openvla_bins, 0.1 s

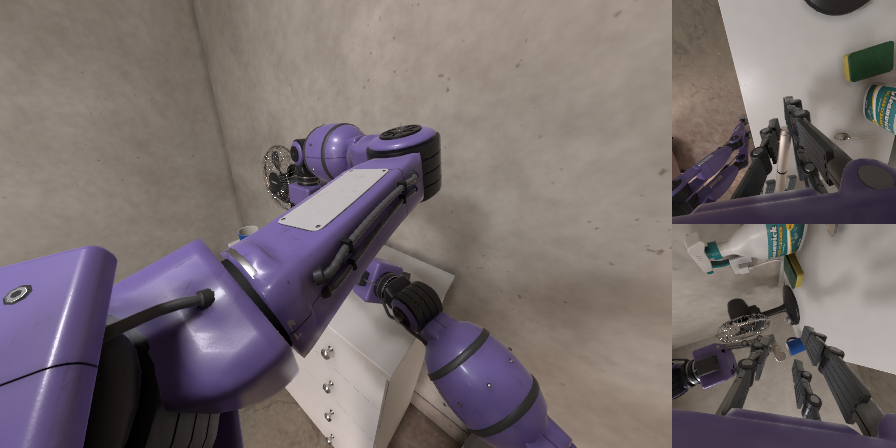R 31 98 620, -46 -20 86, -33 94 5, 40. L -77 27 712, 0 88 48, 59 -39 70, 13. Camera 547, 0 -87 -49

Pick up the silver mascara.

124 127 131 128 130 130 61 128 128 128 128 128 128 14
